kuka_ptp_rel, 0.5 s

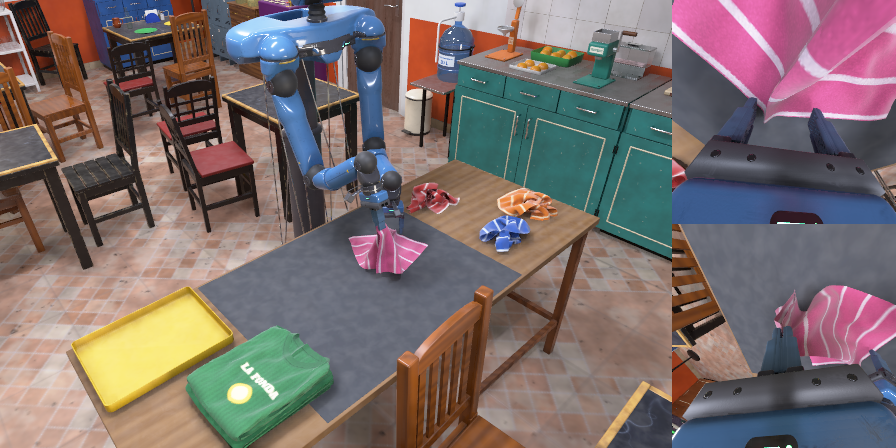R joints 1 23 104 0 -108 -90, 603 -221 1016, 32 0 -95, -95 0 -32, 2. L joints -32 15 85 0 -99 171, 458 -20 832, 0 0 -100, -65 -76 0, 73. Torso joints 720. Base. Camera 1609 -1225 1981, -65 52 -56, 65 76 -3

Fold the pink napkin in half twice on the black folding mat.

R: PTP_REL {A1 0.05, A2 0.12, A3 -0.32, A4 0.04, A5 0.14, A6 -0.03}
R: GRIP(2.1)
L: PTP_REL {A1 0.10, A2 0.26, A3 -4.30, A4 0.02, A5 3.97, A6 -0.09}
